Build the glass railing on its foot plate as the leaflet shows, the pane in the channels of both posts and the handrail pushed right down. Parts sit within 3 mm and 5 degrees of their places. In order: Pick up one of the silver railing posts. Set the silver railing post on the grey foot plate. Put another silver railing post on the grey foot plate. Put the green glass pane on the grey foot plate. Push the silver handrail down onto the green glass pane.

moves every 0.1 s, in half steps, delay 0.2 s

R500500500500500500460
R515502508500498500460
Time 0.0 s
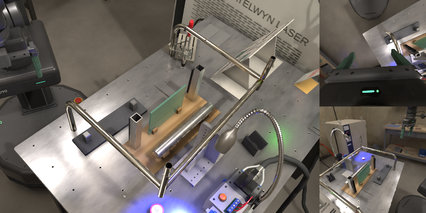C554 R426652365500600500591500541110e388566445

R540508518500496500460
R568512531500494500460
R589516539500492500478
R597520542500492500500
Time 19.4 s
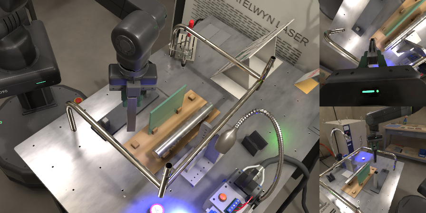C554 R494674369499600500600501507025e431578424

R472504517500538500500
R471508515500536500500
R471510515500536500500
R474514516500536500500
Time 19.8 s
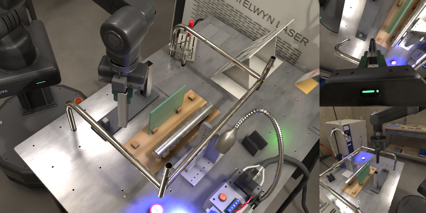C554 R487675373499600501597501475025e425575427

R475516514501536501500
R475516514501536501500
R477516513500536500500
R478516512500536500500
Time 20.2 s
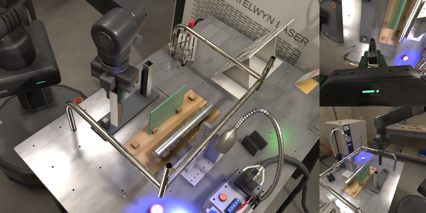C554 R483678376498600501588502453025e423574428

R481512509500526500500
R491504505500512500500
hold
hold
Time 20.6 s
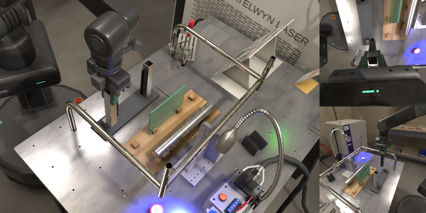C554 R479682378499600502575502434025e421574429

hold
R487498509499500499500
R476500519
R472504523
R476508519
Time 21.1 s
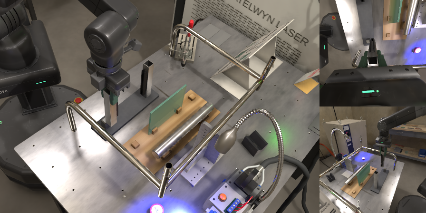C554 R479682378499600502575502434025e421573429

R485510511
R493510507
R497512503
R497514503
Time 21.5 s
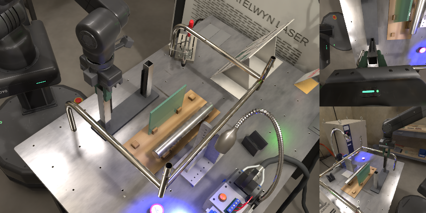C554 R474684382499600501575501434025e418572431

R497518500
R497520500
R499524501
R499528501499500501500
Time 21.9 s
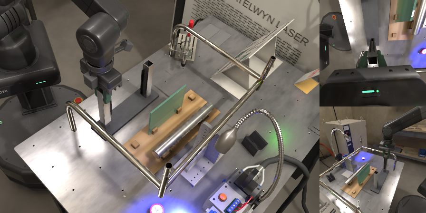C554 R474688382499600501575502434025e420573430

R499526501
R496520501
R496514501
R497510500
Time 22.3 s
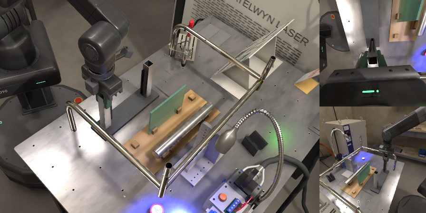C554 R474694383498600501575502434025e423574429

hold
R497504500
hold
hold
R499502501500500500527
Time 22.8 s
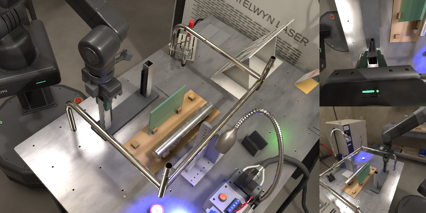C554 R474696383499600501575502434025e424575428

R499500501
hold
hold
R497498500
hold
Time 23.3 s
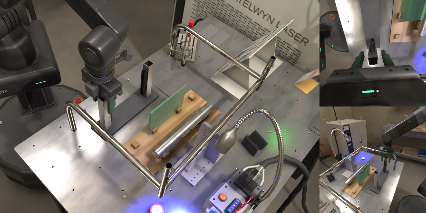C554 R474696383499600501575502434052e424575428

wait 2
R499474501
R500448500
R508428503499500499500
R522424507499502499484
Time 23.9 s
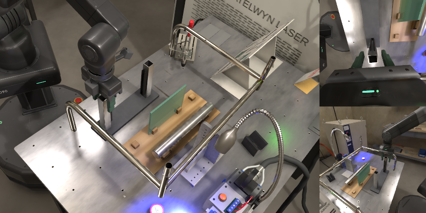C554 R474691383499600501575502434052e421573430

R553454511
R580492514
R594516518500502500500
R594522521
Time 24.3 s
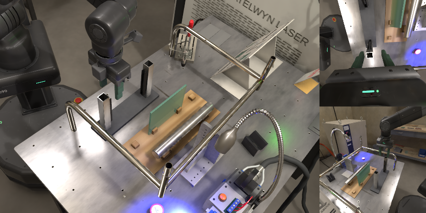C554 R482680384499600500575501433052e419572432

R591526521499502499500
R592526519
R592526519499502499500
R587524519
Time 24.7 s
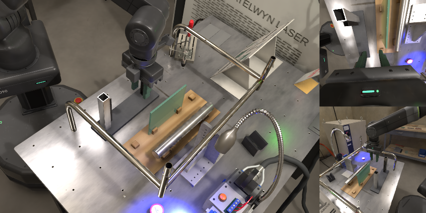C554 R503686389499600500574501432036e434579431

R570518515500502497500
R550512511
R524506506
R505502503499500499500
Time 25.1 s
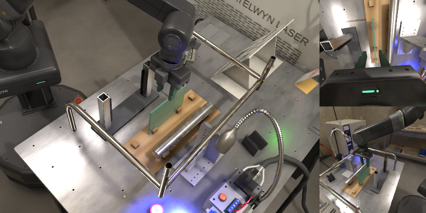C554 R520690392499600500573500431036e448587430

hold
hold
R497514500501500499500
R497532500501498499500
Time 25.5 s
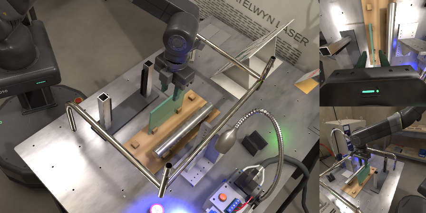C554 R522691393500600499572500431036e450589431

R497548500
R499552501
R499544501
R497528500
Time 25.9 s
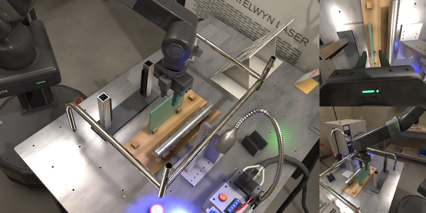C554 R522699392500600500573500432036e452591430

R496512501
hold
hold
hold
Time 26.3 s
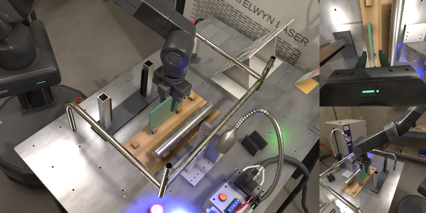C554 R522705392500600500573500432036e455593429

R499498501500500500464
hold
hold
R497498500
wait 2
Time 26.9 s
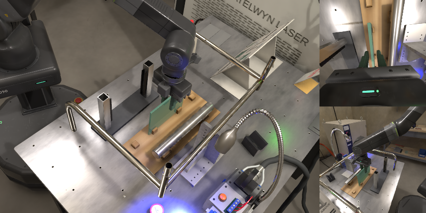C554 R522705393500600500573500432006e455593429

R497494500
R497474500
R497446500
R496418501501500499500
R490402504
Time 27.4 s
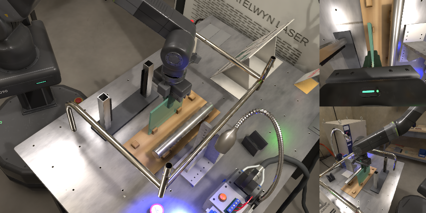C554 R522703392500600500573500432006e454593429

R479392503503498497500
R466392504
R452398503503498500500
R440408505503498500500
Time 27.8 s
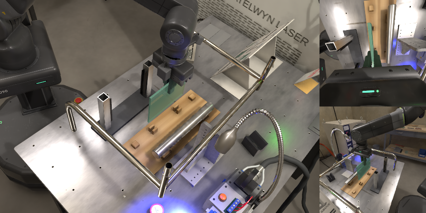C554 R520684393501600501573500432006e445585431

R426422507
R415438509501498499500
R422462508503498500500
R437484505503500500500
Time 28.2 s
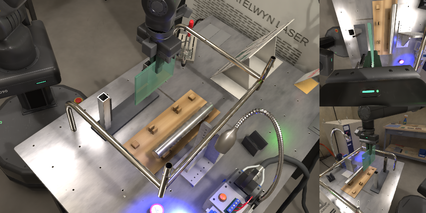C554 R508664394502600503574501433006e430576434

R466496504
R487496501
hold
hold
